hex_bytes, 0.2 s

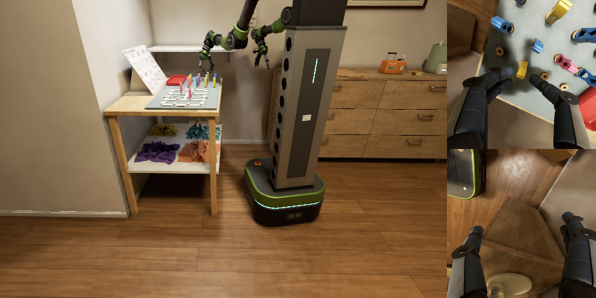R 307 321 1967, 6 100 3, -50 0 86, 126, tips 0 -75 146, 12 74 147, -12 74 147. L -123 344 1863, 10 99 4, -92 11 -37, 26, tips 0 22 145, 12 -21 146, -12 -21 146. Base. Camera 1188, 0 48 88, 100 0 0

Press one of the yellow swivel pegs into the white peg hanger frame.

80080080080080080000080080080080080080080080080080380986E800800800D9B8007D6800800827800800828800800800800
